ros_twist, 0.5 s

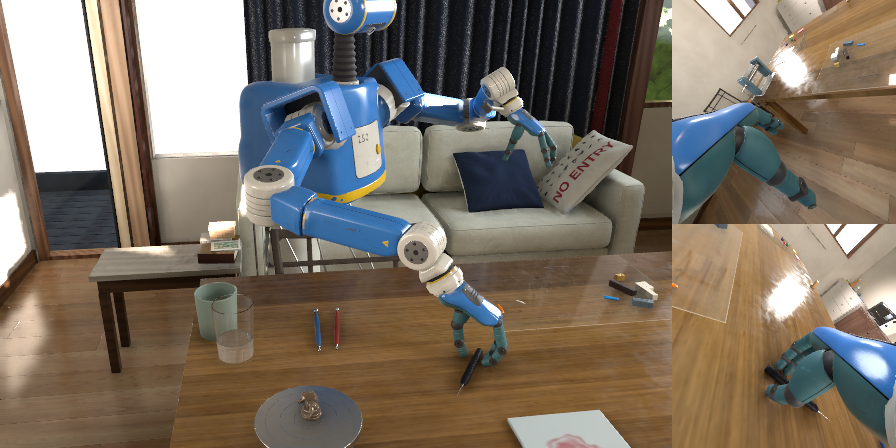R 597 -514 15, 0 0 -100, 100 4 0, 27, tips 16 25 124, 21 67 125, 4 67 125. L 507 217 183, 0 0 -100, -100 0 0, 96, tips 15 12 123, 21 -106 124, 4 -106 125. Base. Camera 815 -1412 611, -45 81 -37, 87 49 0

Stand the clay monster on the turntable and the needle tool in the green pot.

right_twist: {linear: {x: 0.000, y: 0.000, z: 0.000}, angular: {x: 0.00, y: 0.00, z: 0.00}}
right_gripper: {position: 0.014}
right_thumb: {thumb_x: -0.001, thumb_y: 0.009, thumb_z: 0.000}
right_index: {index_x: 0.000, index_y: -0.012, index_z: 0.000}
right_middle: {middle_x: 0.000, middle_y: -0.012, middle_z: 0.000}
left_twist: {linear: {x: 0.000, y: 0.000, z: 0.000}, angular: {x: 0.00, y: 0.00, z: 0.00}}
left_gripper: {position: 0.096}
left_thumb: {thumb_x: 0.000, thumb_y: 0.000, thumb_z: 0.000}
left_index: {index_x: 0.000, index_y: 0.000, index_z: 0.000}
left_middle: {middle_x: 0.000, middle_y: 0.000, middle_z: 0.000}
cmd_vel: {linear: {x: 0.000, y: 0.000}, angular: {z: 0.000}}
